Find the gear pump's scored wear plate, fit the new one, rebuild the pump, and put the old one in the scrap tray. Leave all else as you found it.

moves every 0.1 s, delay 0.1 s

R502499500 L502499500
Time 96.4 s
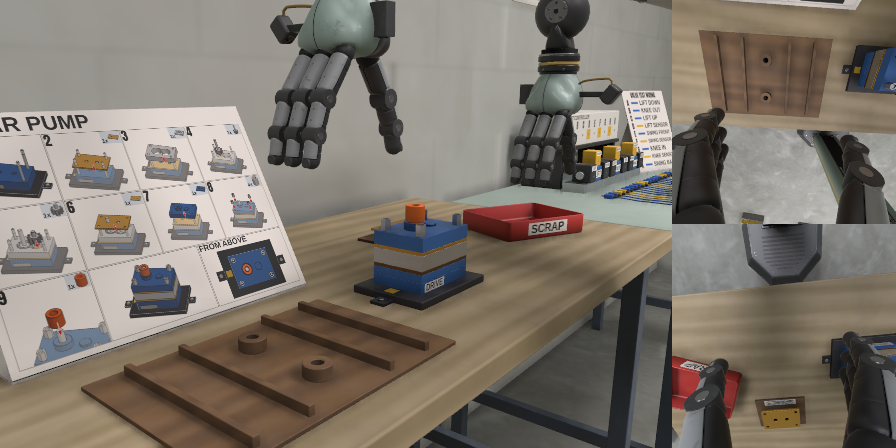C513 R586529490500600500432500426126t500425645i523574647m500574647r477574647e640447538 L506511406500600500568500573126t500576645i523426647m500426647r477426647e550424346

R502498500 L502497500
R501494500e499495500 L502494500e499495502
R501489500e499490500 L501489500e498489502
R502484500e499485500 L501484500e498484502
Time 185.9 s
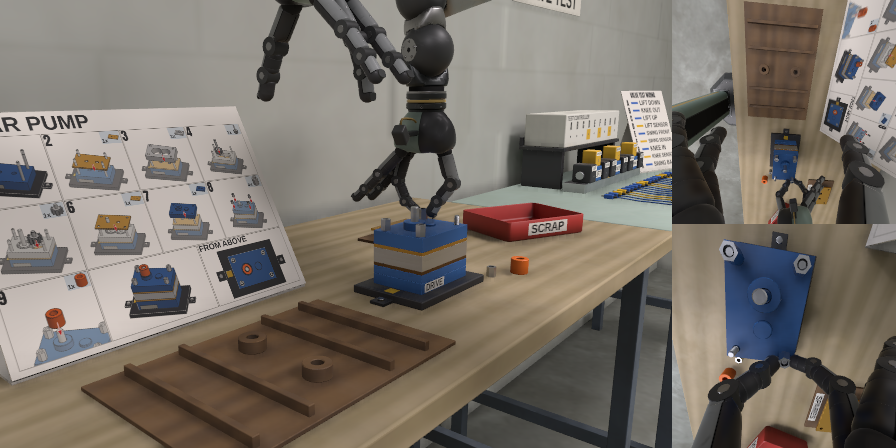C513 R536542484500600501409500541008t500487644i523605627m500513645r477600632e593443521 L496497420500600500425500567126t500576645i523397629m500426647r477397629e482406350

R502499499500452500500
R502499499500447500500
R502499499500445500500e495485499
R502499499500445500500
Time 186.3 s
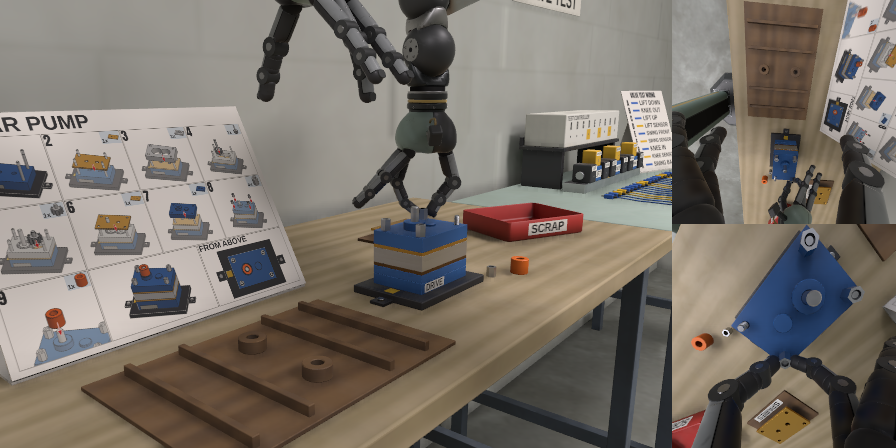C513 R536542484499600500404499472008t500487644i523605627m500513645r477600632e591437521 L496497420500600500425500567126t500576645i523397629m500426647r477397629e482406350

R502499499500444500500
R502499499500444500500e491485495
R501499499500446500500
R502499499500446500500
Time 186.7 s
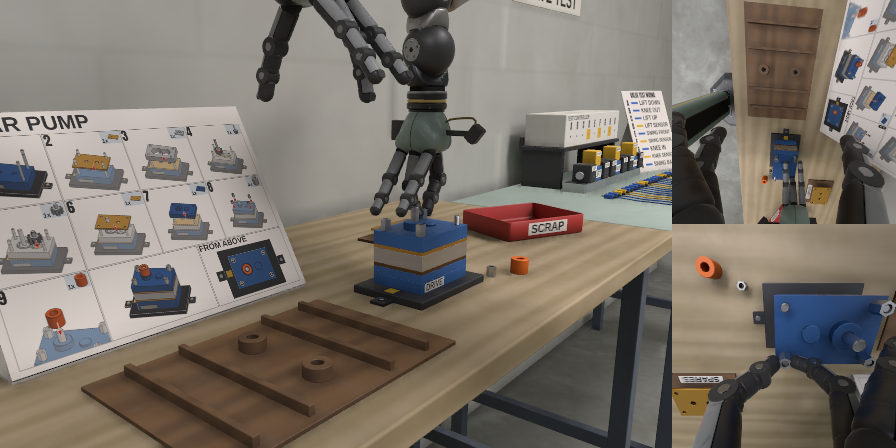C513 R535542483499600500458499409008t500487644i523605627m500513645r477600632e588430519 L496497420500600500425500567126t500576645i523397629m500426647r477397629e482406350

R502499499500445500500e490483493
R502499499500444500500
R502499499500445500500
R502499499500445500500
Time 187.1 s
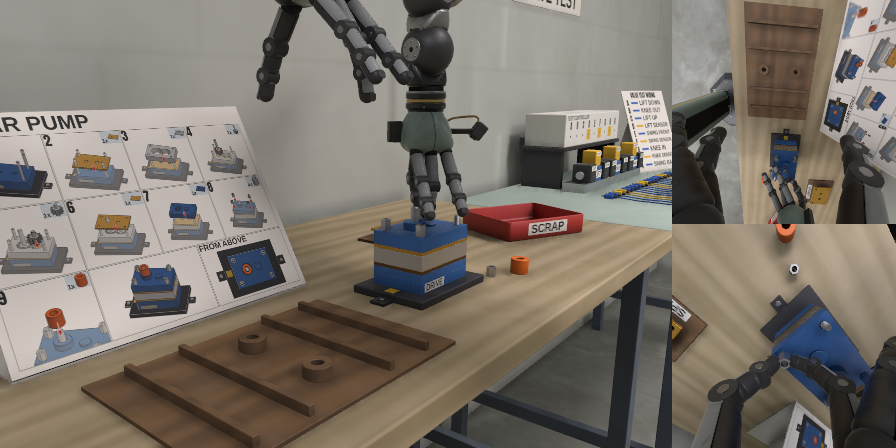C513 R536542483499600499539499408008t500487644i523605627m500513645r477600632e585423516 L496497420500600500425500567126t500576645i523397629m500426647r477397629e482406350

R502499500501445500500
R502499500500445501500e495495494
R501499499500444501500e500502500
R501498499500445500500e501504502
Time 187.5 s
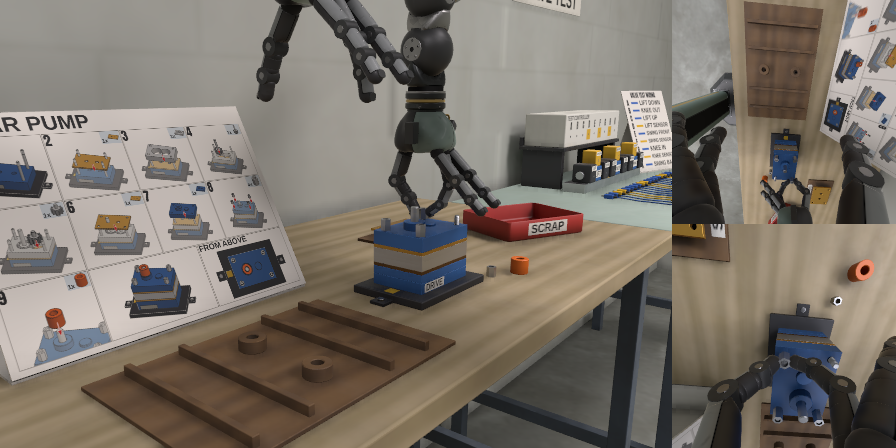C513 R536542483500600499595500468008t500487644i523605627m500513645r477600632e583420515 L496497420500600500425500567126t500576645i523397629m500426647r477397629e482406350

R501498499500446500500e498502498
R501499499500445501500e499500499
R501499499500444501500e499499499
R501499499500446500500e498500498
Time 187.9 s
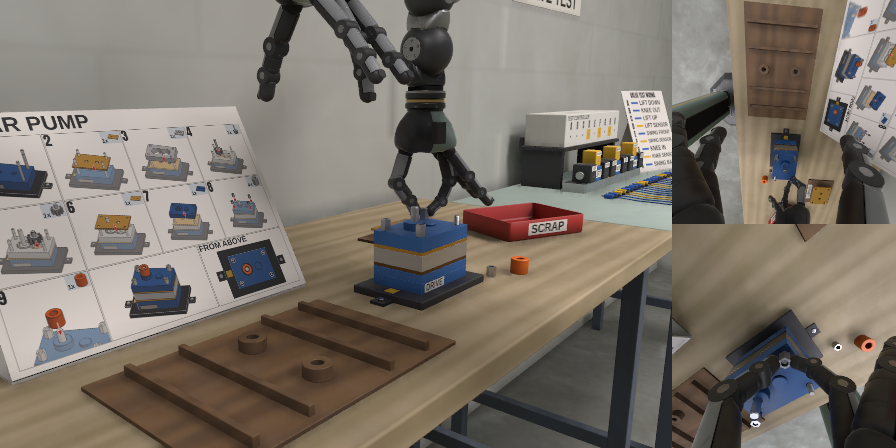C513 R536542483500600499592500539008t500487644i523605627m500513645r477600632e583420515 L496497420500600500425500567126t500576645i523397629m500426647r477397629e482406350

R502499499500446500500e499502499
R502499499500445501500e499498499
R502499500500447501500e500500500
R501499500500460500500
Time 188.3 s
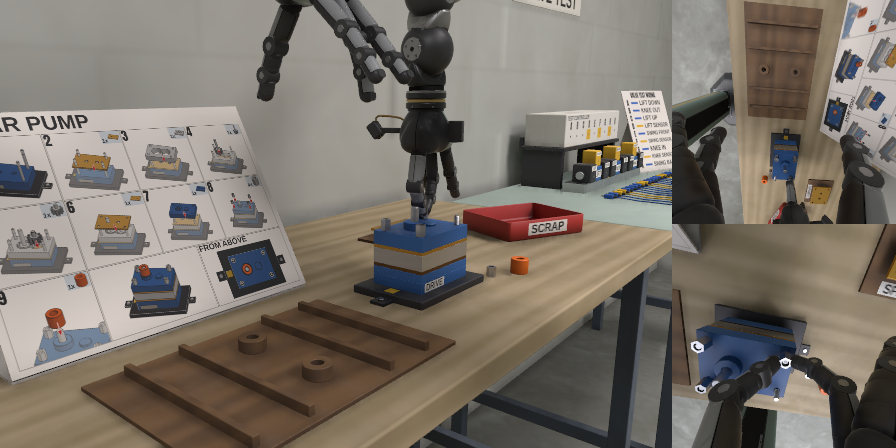C513 R537542483500600500523500597008t500488644i523605627m500514645r477600632e583420514 L496497420500600500425500567126t500576645i523397629m500426647r477397629e482406350

R501499500500476500500e499500499
R501499499500488501500
hold
R501499500500500500500
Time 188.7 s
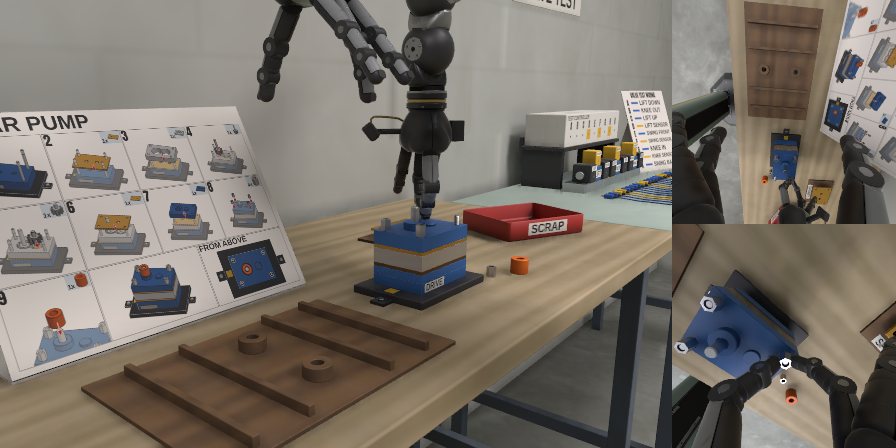C513 R537542483500600500491500600008t500488644i523605627m500514645r477600631e583419514 L496497420500600500425500567126t500576645i523397629m500426647r477397629e482406350

hold
Rt500499501m500492497r500503498
Rt500500501i500501500m500497499r500501499
Rt500500499i500501500m500501500r500499500
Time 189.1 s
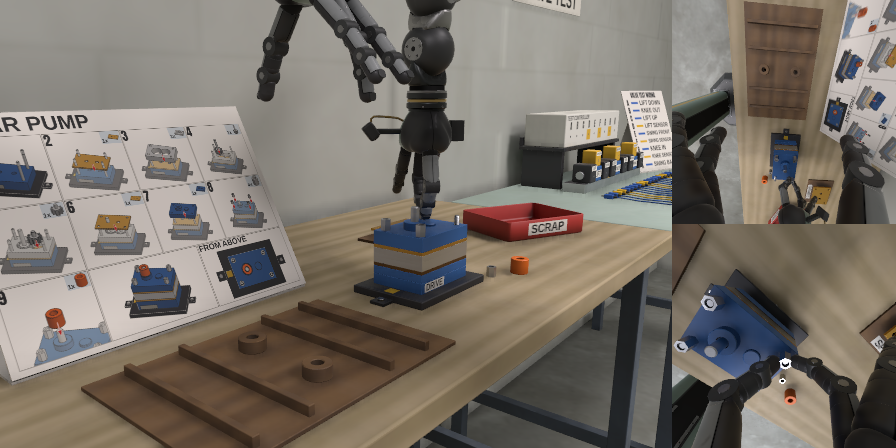C513 R537542484500600500491500600009t500487644i523605627m500514645r477601631e583419514 L496497420500600500425500567126t500576645i523397629m500426647r477397629e482406350

Rt500500499r500499501
R501499500500502500500m500501500r500497502
R501499500500506500500t500499500i500499501m500501500r500497503
R502499500500513500500t500498500m500502500r500501500
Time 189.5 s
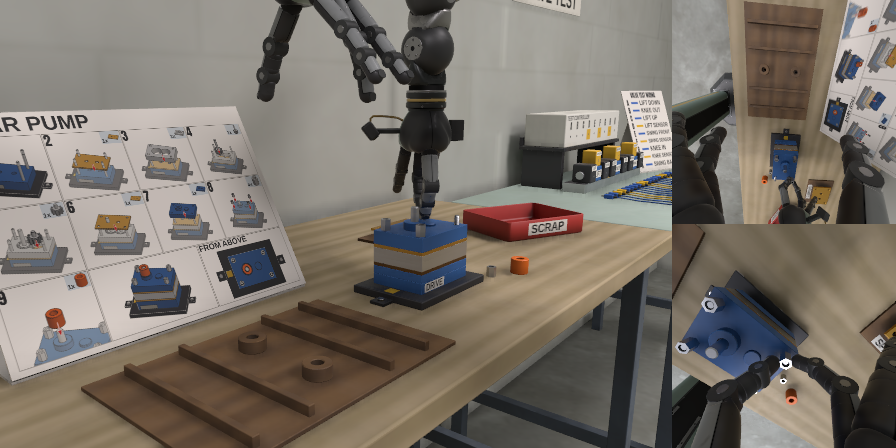C513 R536542483500600500495500600012t500486644i523605627m500516645r477598633e583420514 L496497420500600500425500567126t500576645i523397629m500426647r477397629e482406350

R502499500500531500500
R501499500500547500500r500501499
R502500501500554500500t500496500i500499500r500502499
R501500501500556500500
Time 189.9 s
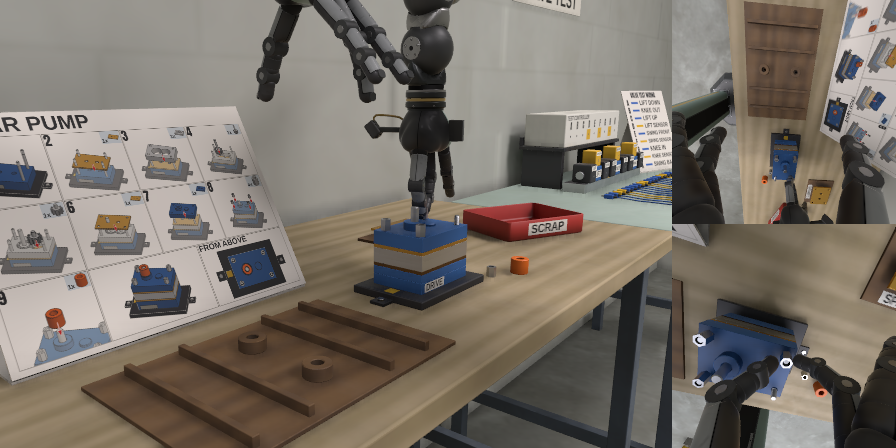C513 R536542483500600500554500584016t500484644i523604628m500518645r477599632e586425517 L496497420500600500425500567126t500576645i523397629m500426647r477397629e482406350

R501500500500556500500t500496501m500501501r500503498
R501499500500555500500
R501499500500556500500i500503498r500501499
R502499501500555500500e506513503
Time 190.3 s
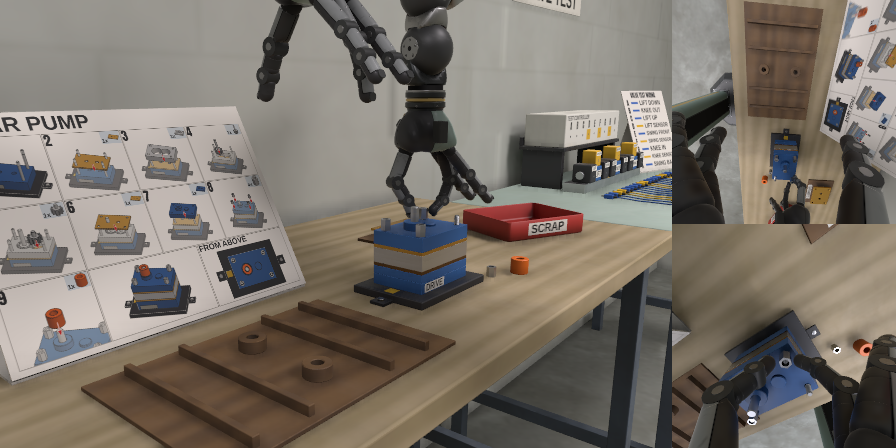C513 R536542483500600499599500514020t500481645i523600632m500519646r477601631e589433519 L496497420500600500425500567126t500576645i523397629m500426647r477397629e482406350

R502499501500554500500t500499500i500503497r500502498
R502500500500555500500
R502500500500556500500
R502499500500555500500
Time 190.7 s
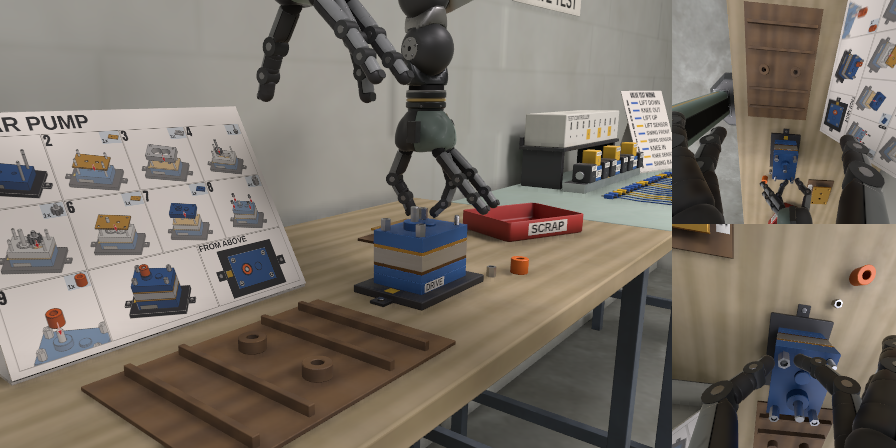C513 R536542483500600499576500435021t500480645i523603629m500519646r477600631e592439521 L496497420500600500425500567126t500576645i523397629m500426647r477397629e482406350

R502500500500554500500r500503497e503510500
R502500501500556500500e499502499
R502500501500555500500e500500500
R502500500500556500500e498498499
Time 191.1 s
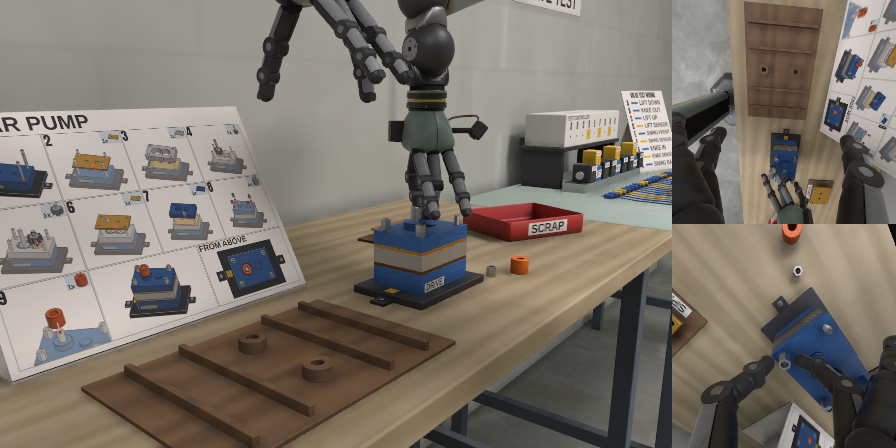C513 R536542483499600500502500400021t500480645i523603629m500519646r477600631e593442521 L496497420500600500425500567126t500576645i523397629m500426647r477397629e482406350

R502500499500556500500e499500499
R501499499500556500500e498498499
R502499500499555500500e500501500
R502498500499555500500e498499499
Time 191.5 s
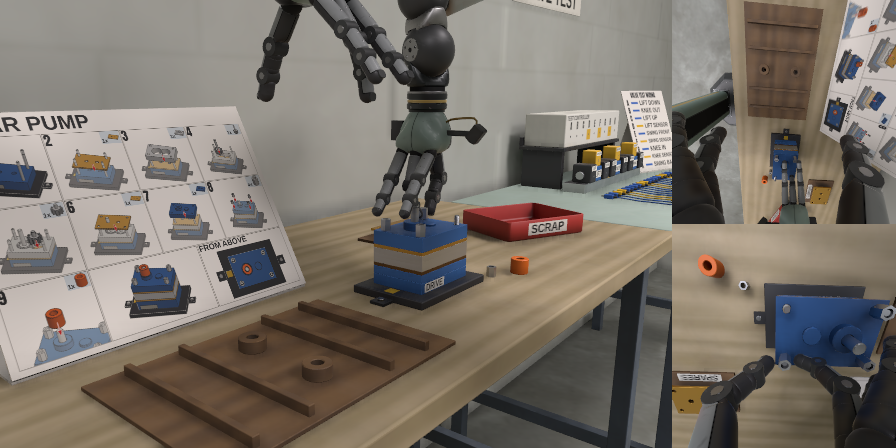C513 R536542483499600500427499432021t500480645i523603629m500519646r477600631e593441521 L496497420500600500425500567126t500576645i523397629m500426647r477397629e482406350

R502498499500556500500e499500499
R501499499500556500500e497499498
R501499499500556500500
R501499500500553500500e502510499
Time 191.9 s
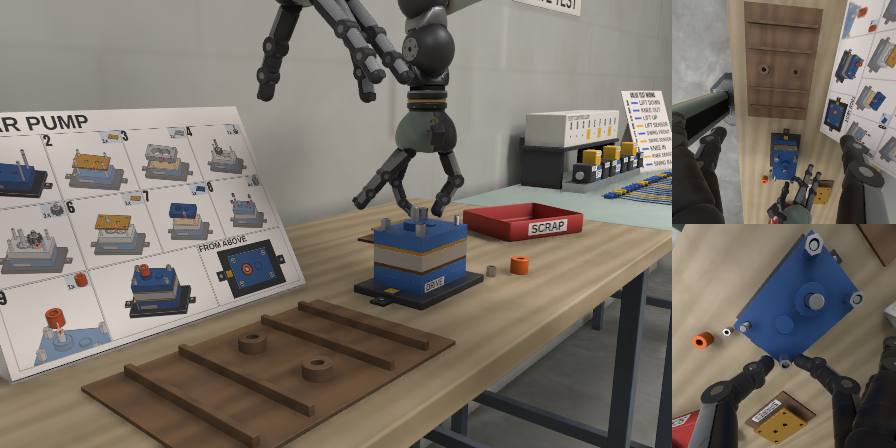C513 R536542484500600500400500510021t500480645i523603629m500519646r477600631e592442520 L496497420500600500425500567126t500576645i523397629m500426647r477397629e482406350

R502500500500538500500
R502499500500521501500
R502499500500509500500
hold
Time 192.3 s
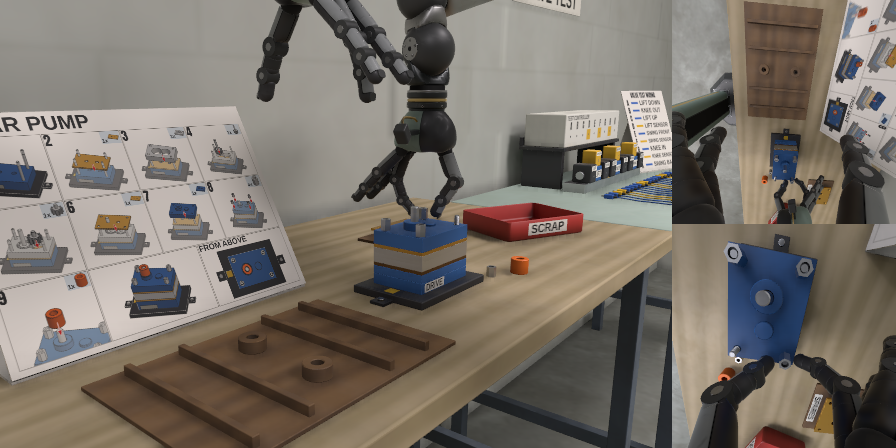C513 R536542484500600500412500547021t500480645i523603629m500519646r477600631e594444521 L496497420500600500425500567126t500576645i523397629m500426647r477397629e482406350

R502500499500500500500
hold
Rt500507500i500501499m500496501
Rm500490497
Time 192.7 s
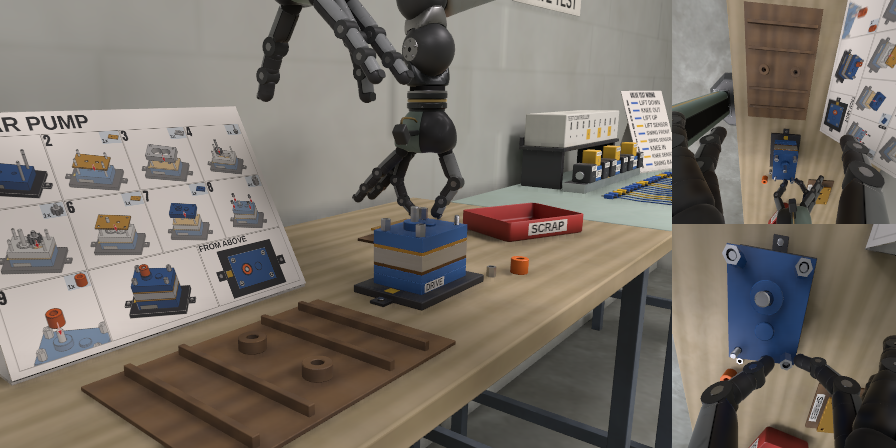C513 R536542484500600500412500547020t500481645i523603628m500518647r477600631e593444520 L496497420500600500425500567126t500576645i523397629m500426647r477397629e482406350

hold
Rm500490496
Rm500490496
Rt500502500
Rt500503500
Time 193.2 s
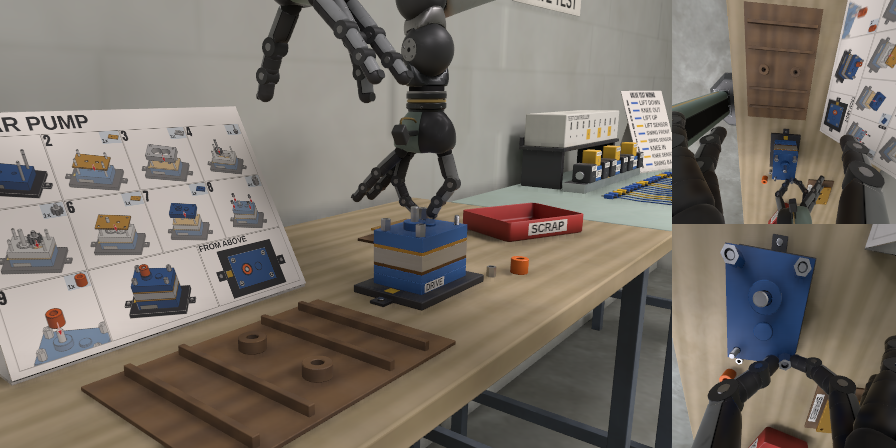C513 R536542484500600500412500547009t500487646i523604628m500514645r477600631e593444520 L496497420500600500425500567126t500576645i523397629m500426647r477397629e482406350

Rt500504500
Rt500505499
hold
Rt500505498
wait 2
R502498500500491501500
R503498500500480501500
R503498501501465500500e496489500
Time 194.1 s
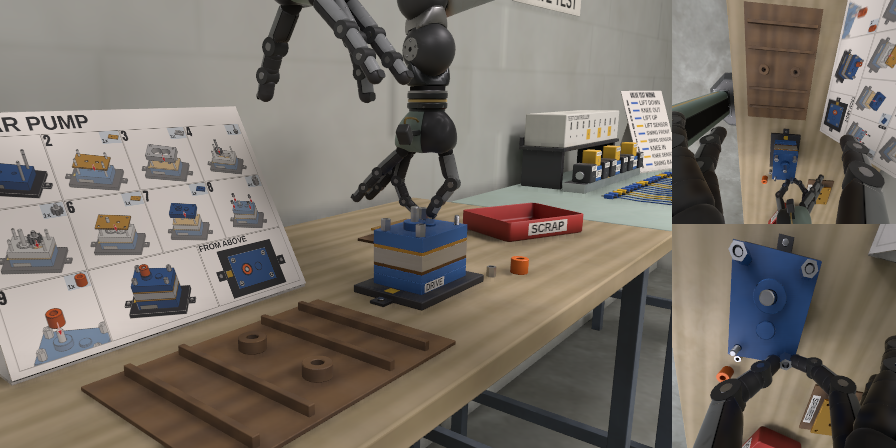C513 R536542484499600500406499534009t500488645i523604628m500514646r477600631e594444521 L496497420500600500425500567126t500576645i523397629m500426647r477397629e482406350

R502498501501452500500
R502497501500447500500
R502497500500446500500e493484498
R502498500500445500500
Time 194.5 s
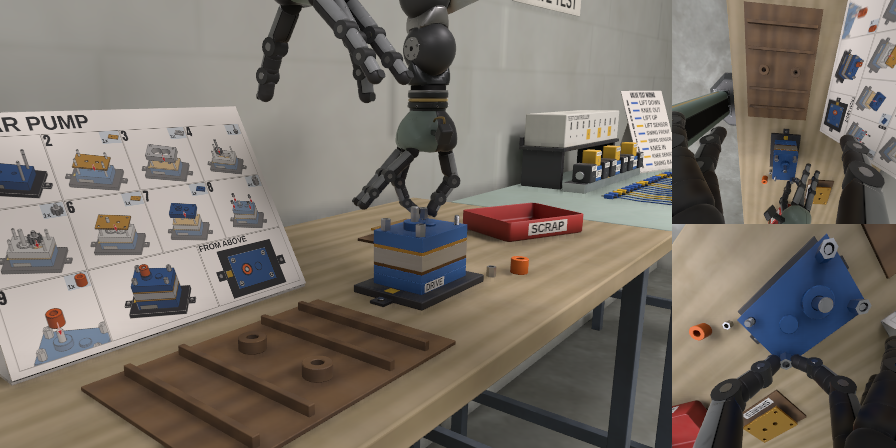C513 R536542484499600500409499458009t500488645i523604628m500514646r477600631e591437521 L496497420500600500425500567126t500576645i523397629m500426647r477397629e482406350

R501498501500446500500
R501498500500447501500e495485498
R501498500500447501500
R500498500500445500500
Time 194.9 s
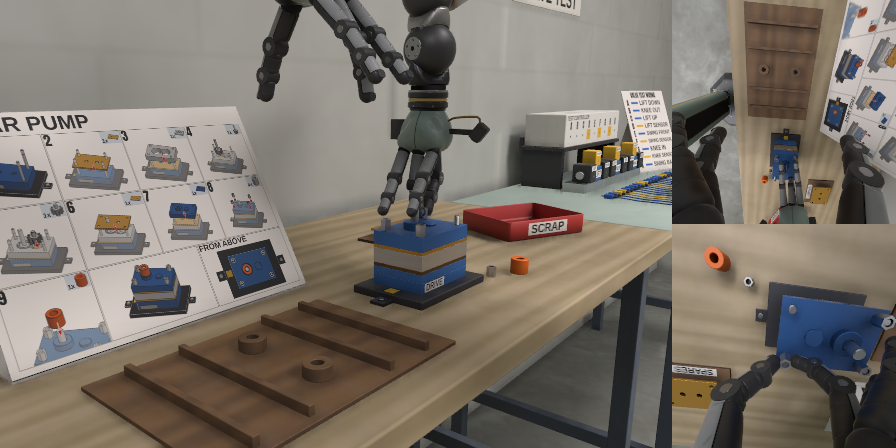C513 R536542483499600500469499405009t500487645i523604628m500514646r477600631e589431520 L496497420500600500425500567126t500576645i523397629m500426647r477397629e482406350

R500498499501445500500e490485493
R501498499501446500500
R501498499500445500500t500500499e491483493
R501499500500447500500
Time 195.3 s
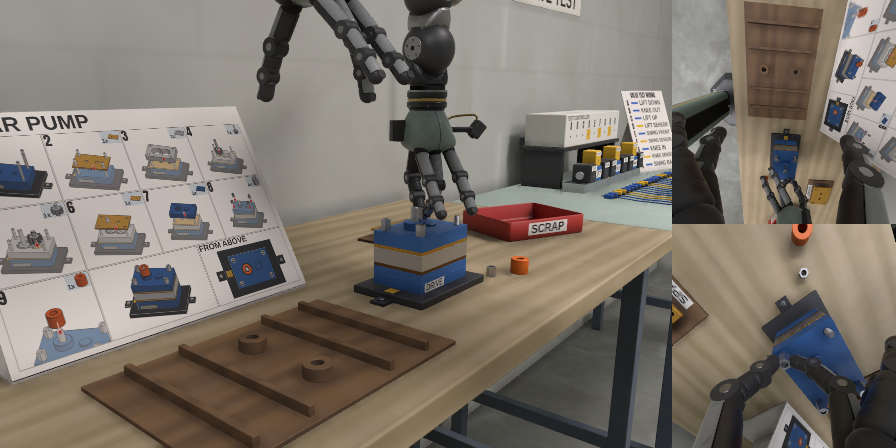C513 R536542483500600500551500414009t500486646i523604628m500513645r477600631e585424517 L496497420500600500425500567126t500576645i523397629m500426647r477397629e482406350

R501499500500447501500t500502498
R501499500500445500500t500504498e496494496
R500499500500445500500t500507497
R500499500500446500500t500508497e498499498
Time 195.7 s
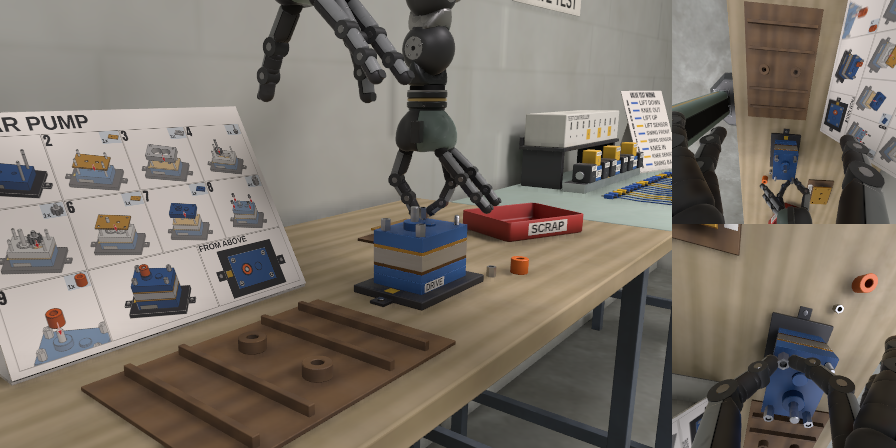C513 R536542483500600499598500479009t500485645i523604628m500512645r477600631e583419514 L496497420500600500425500567126t500576645i523397629m500426647r477397629e482406350

R501499499500446501500e501503501
R501499499500446501500e500502500
R501498499501446500500e499500500
R502499499501445500500e498502498
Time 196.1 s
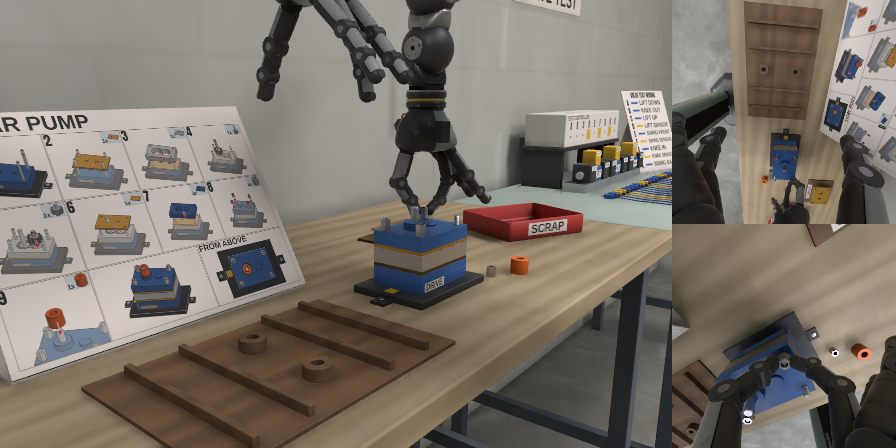C513 R536542483500600500581500558009t500486645i523604628m500513645r477600631e583420515 L496497420500600500425500567126t500576645i523397629m500426647r477397629e482406350

R502499499500446500500e499500499
R502498499500446500500e500500500
R502498499500448500500
R502498499500461500500
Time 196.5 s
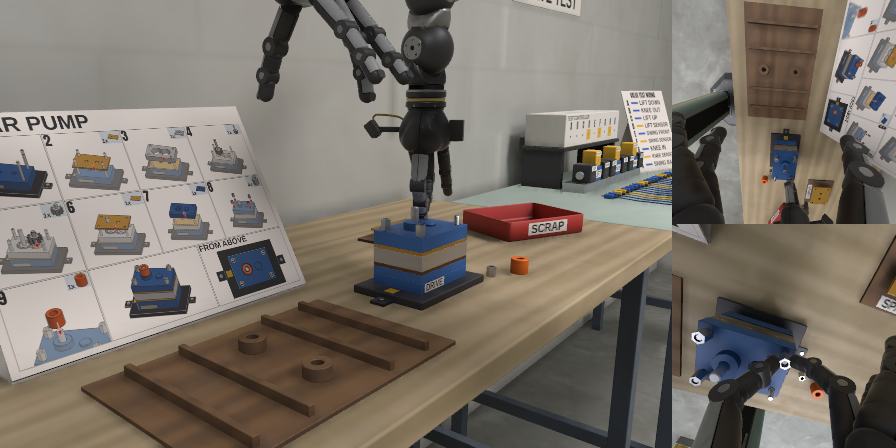C513 R536542484500600500513500599009t500487645i523604628m500513645r477601631e582419514 L496497420500600500425500567126t500576645i523397629m500426647r477397629e482406350

R502498499500476500500
R502498499500489500500
hold
hold
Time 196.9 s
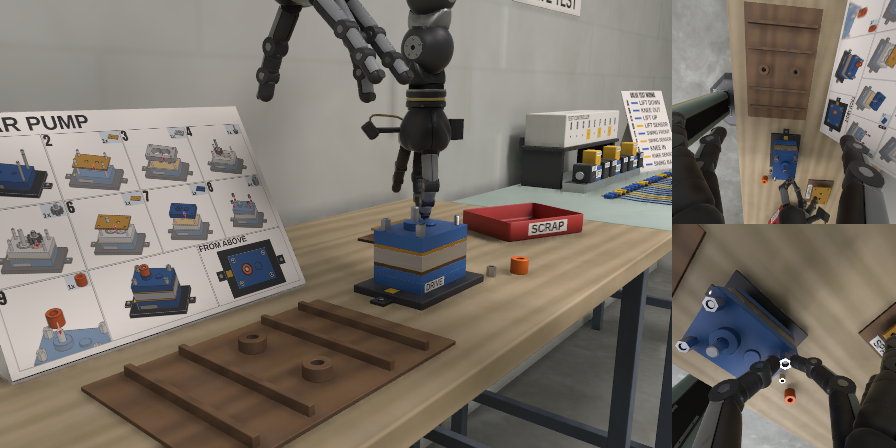C513 R536541484500600500491500600009t500487644i523604628m500514645r477601631e581417513 L496497420500600500425500567126t500576645i523397629m500426647r477397629e482406350

Rt500500501m500493497
R502499499t500500501m500498499r500501499
Rt500500499m500501500r500501500
R502499499500501501500t500500499
R502499499500506501500t500499499r500501499
R502499500500514500500t500498500m500500499
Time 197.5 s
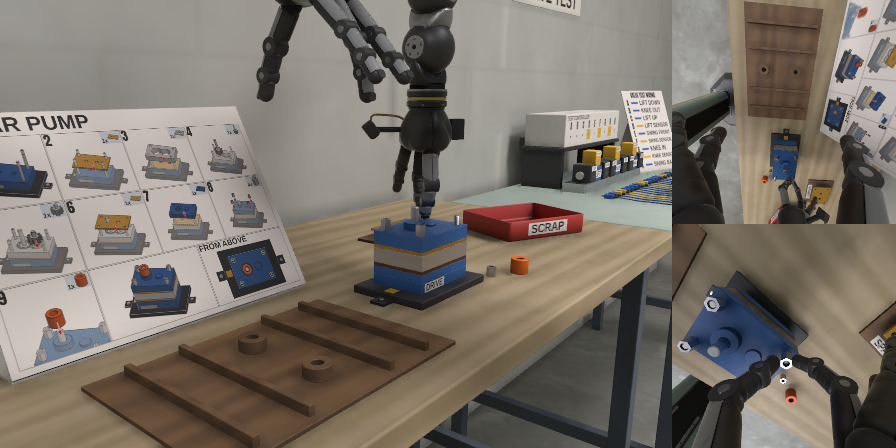C513 R536541483500600500495500600012t500486644i523604628m500516646r477601631e582417513 L496497420500600500425500567126t500576645i523397629m500426647r477397629e482406350

R501499500500530500500t500496500m500502500
R501500500500547500500r500498502
R502500501499554500500m500502500r500499501
R501500501499556500500
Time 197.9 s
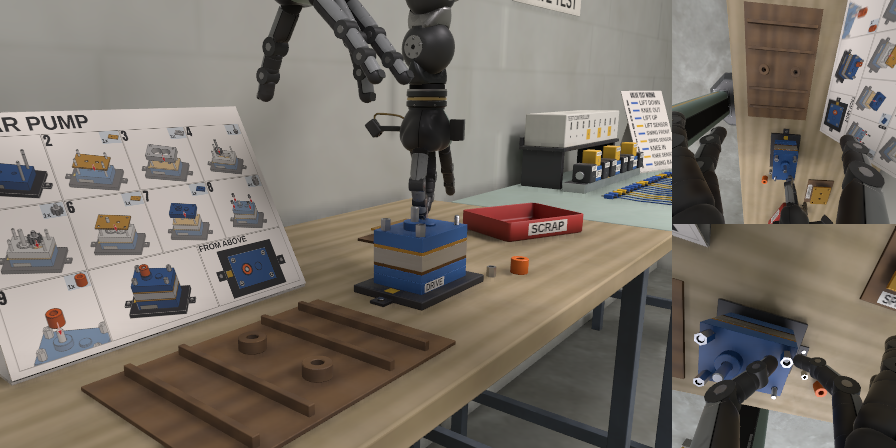C513 R537541483500600500554500584018t500483644i523604628m500518646r477601631e585423516 L496497420500600500425500567126t500576645i523397629m500426647r477397629e482406350

R501499501500556500500t500497500r500501499
R502499500500555500500i500499501
R502500501500555500500m500500501r500502498
R502500501500556500500
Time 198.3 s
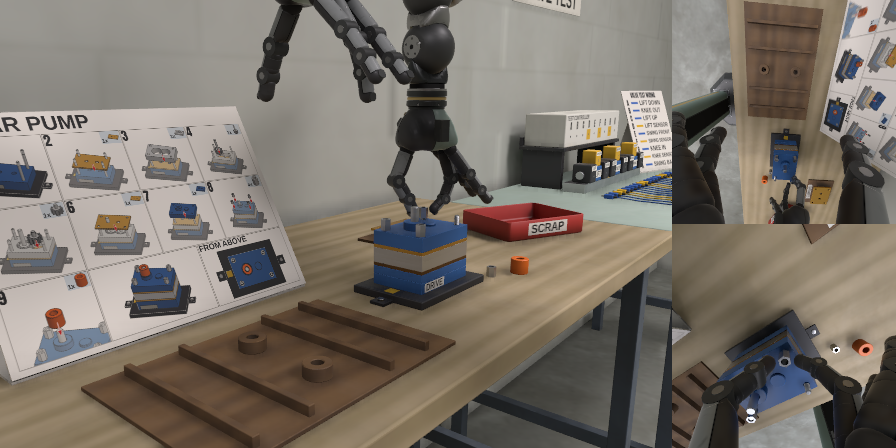C513 R536541483500600499599500515021t500481645i523603628m500519646r477600632e589431519 L496497420500600500425500567126t500576645i523397629m500426647r477397629e482406350

R502500501500555500500r500503497
R501499501500555500500t500499500
R501499501500556500500r500504496e504512501
R502499500500556500500
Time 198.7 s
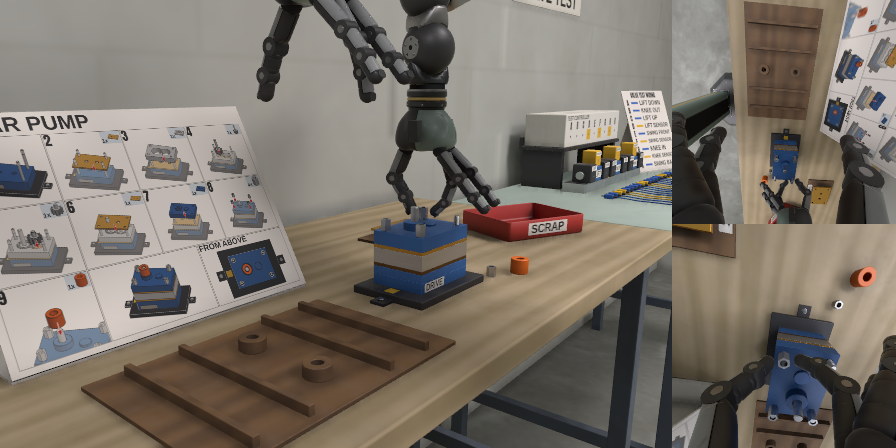C513 R536541483499600499577500436022t500480645i523603629m500519647r477600632e591437521 L496497420500600500425500567126t500576645i523397629m500426647r477397629e482406350

R502499500500555500500r500503498
R502500500499555500500e503510500
R502500501500555500500e501502500
R502499501500555500500e500500500
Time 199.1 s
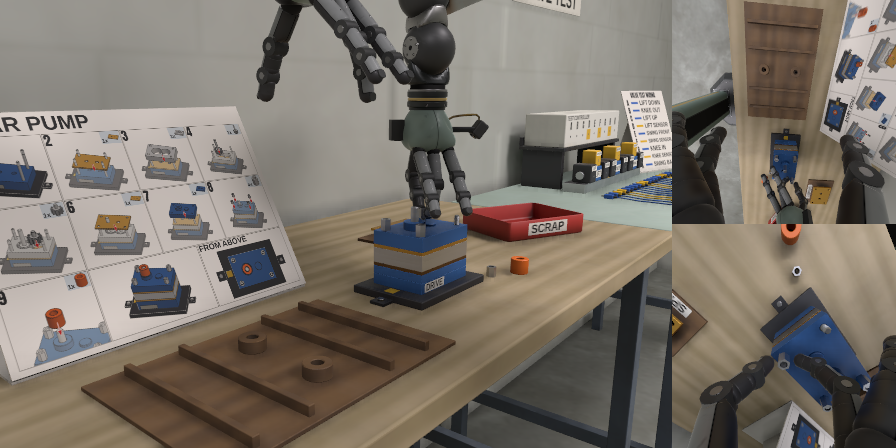C513 R536541483499600500503500400022t500479645i523603629m500519647r477602630e593441521 L496497420500600500425500567126t500576645i523397629m500426647r477397629e482406350

R502499500500556500500e499497500
R502499500500555500500e500499500
R501499499500556500500e499499499
R502499499499556500500e499501499
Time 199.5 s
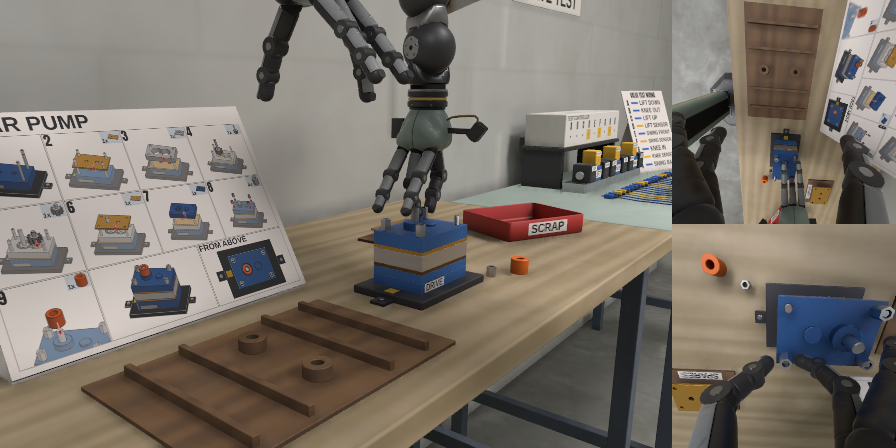C513 R536541484499600500427500432022t500479645i523603629m500519647r477602629e593441521 L496497420500600500425500567126t500576645i523397629m500426647r477397629e482406350

R502499499500554501500e498499499
R502500499500556501500
R502499499499556500500e500500500
R502499500499552500500
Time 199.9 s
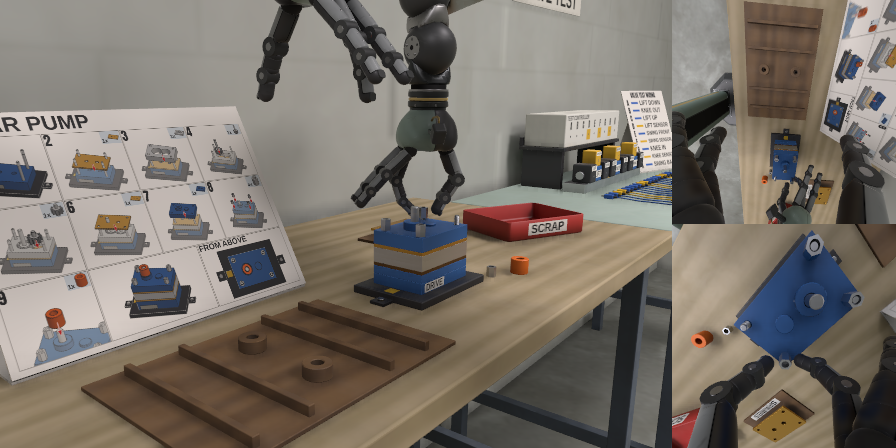C513 R536542484499600500400499510022t500479645i523603629m500519647r477602629e593441521 L496497420500600500425500567126t500576645i523397629m500426647r477397629e482406350

R501499500500537500500
R502500499500521500500e500503499
R502499500500509500500
hold
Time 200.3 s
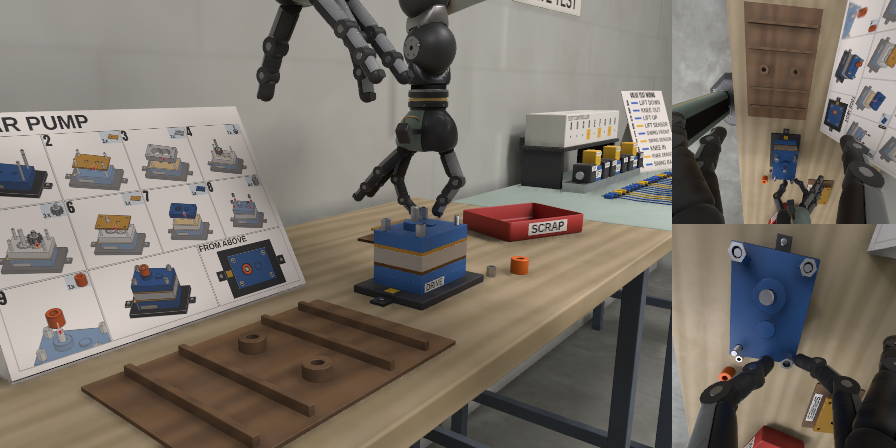C513 R536541484500600501411499546022t500479645i523603629m500519647r477602629e593442521 L496497420500600500425500567126t500576645i523397629m500426647r477397629e482406350

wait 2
Rt500508501i500501499m500490497r500501499
hold
Rt500506500m500490496
Rm500490496
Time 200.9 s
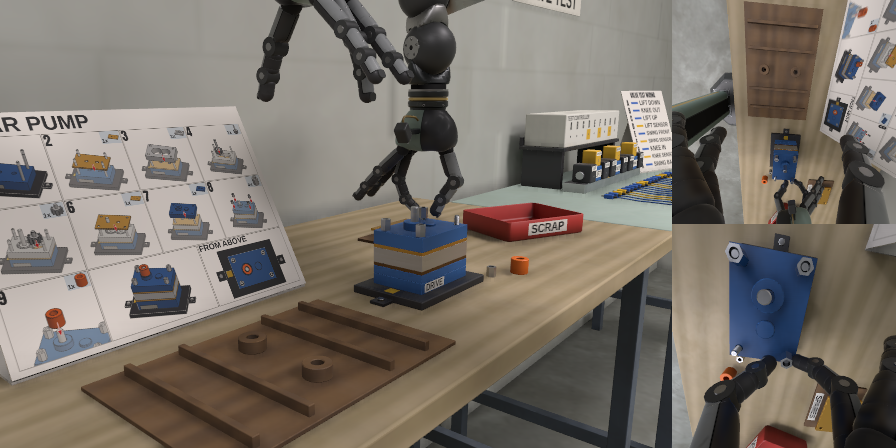C513 R536541484500600501411499546012t500485645i523604628m500515646r477603629e593442521 L496497420500600500425500567126t500576645i523397629m500426647r477397629e482406350

R502499499
Rt500502500
Rt500503499
Rt500504499
hold
Rt500504499
Rt500504498
hold
R502499499500498500500
R502499500500491500500
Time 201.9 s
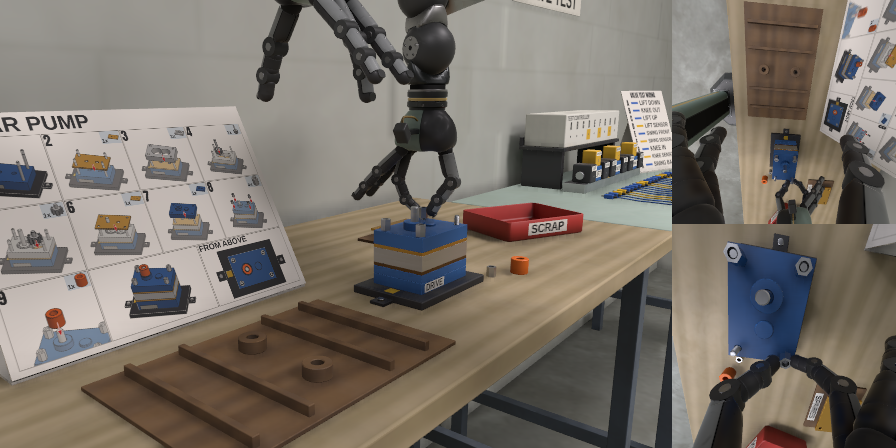C513 R536542484500600501411499546009t500487645i523604628m500514645r477603628e593442521 L496497420500600500425500567126t500576645i523397629m500426647r477397629e482406350

R502498500500481500500
R502499500500466500500
R501499500500452500500e495488499
R501498500500446501500
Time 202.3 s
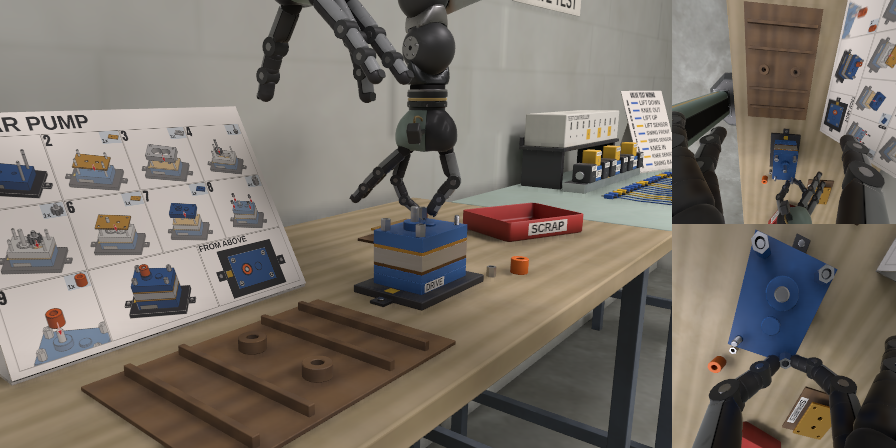C513 R536542484500600500400500508009t500487645i523604628m500514645r477603628e592439521 L496497420500600500425500567126t500576645i523397629m500426647r477397629e482406350

R502499500500446501500
R502499500500446500500e493484497
R502498500501445500500
R501498500501446500500
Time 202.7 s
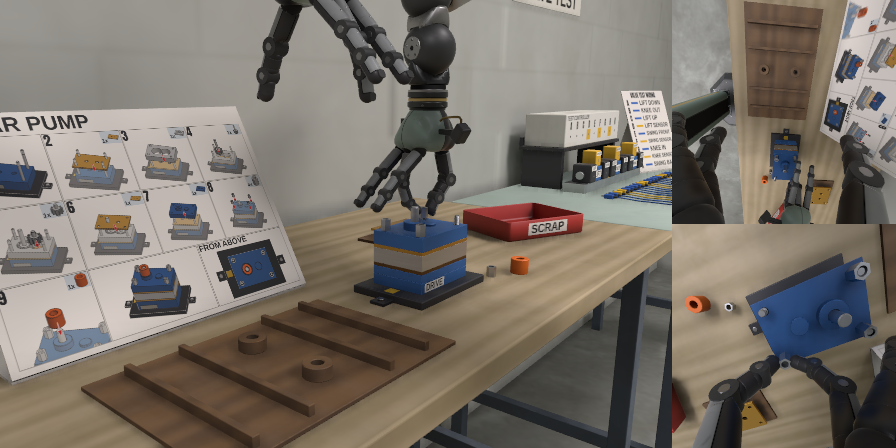C513 R536541484499600500427499432009t500487645i523604628m500514645r477603628e589432520 L496497420500600500425500567126t500576645i523397629m500426647r477397629e482406350

R501498500500445500500e492485495
R501499500500446500500
R502499500500446500500t500501500
R501499500500445500500e491483493
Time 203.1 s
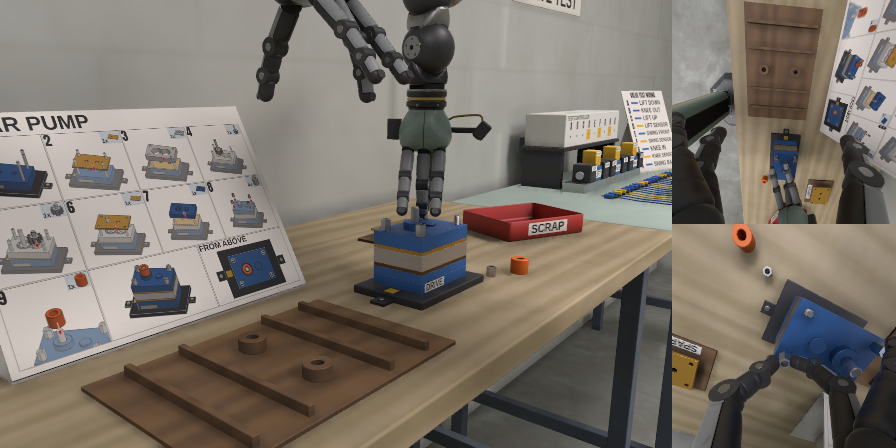C513 R536541483499600500500500400009t500486645i523604628m500513645r477603628e587426518 L496497420500600500425500567126t500576645i523397629m500426647r477397629e482406350

R501499501500445500500t500502500
R501498501500446500500t500504500
R501499501500445501500t500505499e497493497
R501499500500445501500t500506498e498497498
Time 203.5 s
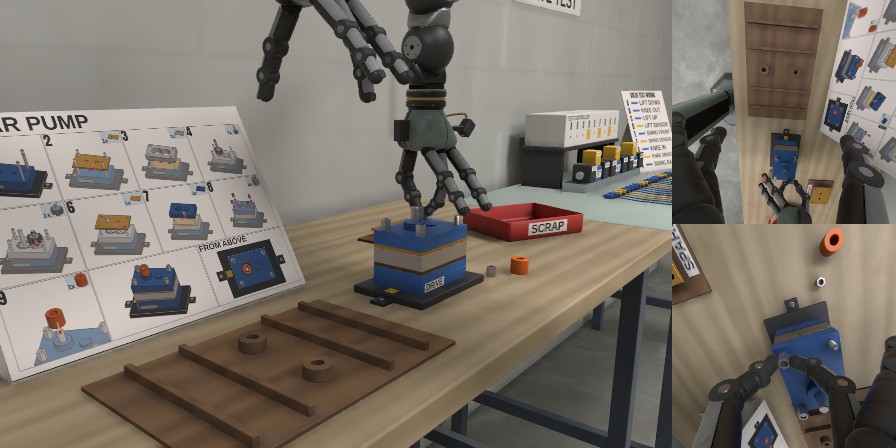C513 R536541483500600499574499433009t500486646i523604628m500513645r477603628e584420515 L496497420500600500425500567126t500576645i523397629m500426647r477397629e482406350

R501499500500445500500e498500498
R501499500501445500500e498501498
R501498499501446501500e498498498
R501498499500446501500e500501500
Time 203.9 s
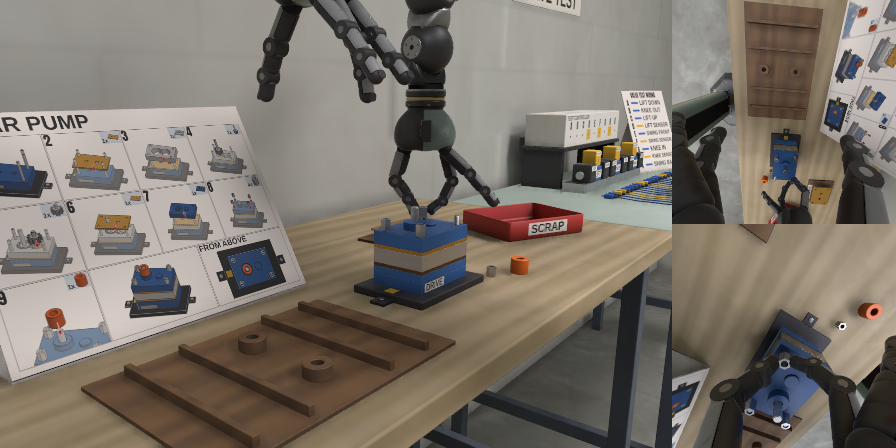C513 R536541483500600500599500510009t500487646i523604628m500513645r477603628e583419514 L496497420500600500425500567126t500576645i523397629m500426647r477397629e482406350

R501499500500445500500e500504500
R502499500500445500500e499501499
R502499499500445500500e499502499
R502499499500446500500e498501498
